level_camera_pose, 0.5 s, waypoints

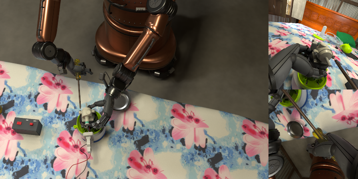R -167 1113 653, 96 25 13, -25 97 -4, 0, tips 26 44 97, 17 33 55, 5 33 55, -8 28 50. L -163 1136 454, -87 34 -35, -37 0 93, 56, tips 12 -3 104, 18 -72 105, 4 -72 105, -10 -76 102. Camera 1273, 1 89 45, 100 -1 0
R458778413596525513475597496000t500500500i500500500m500500500r500500500 L459784363413534465463500593056t500500500i500500500m500500500r500500500

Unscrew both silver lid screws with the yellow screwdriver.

R459778410596525513475597496000t500501500i500503494m500502494r500504498 L459784363413534465463500593041t502467495i499520497m500511498r500505500
